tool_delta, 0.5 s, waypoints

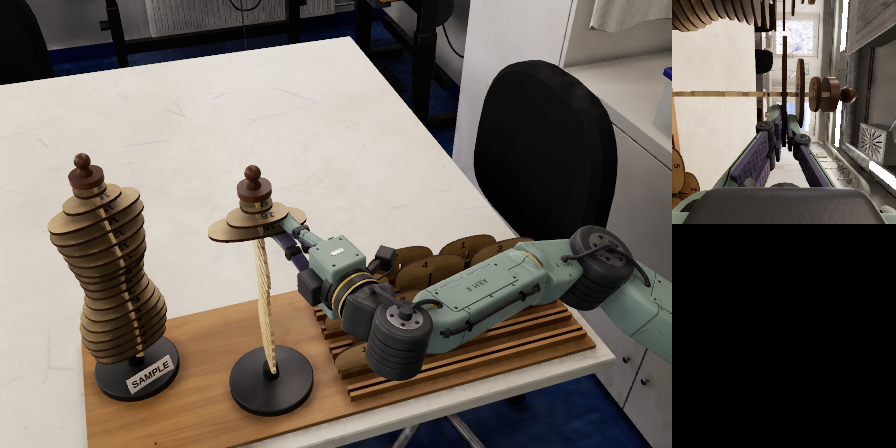R -67 604 750, -56 0 83, 0 -100 0, 5. Base. Camera 950, 0 62 78, 100 0 0

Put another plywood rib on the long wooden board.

R518498431501500500495 B500500500
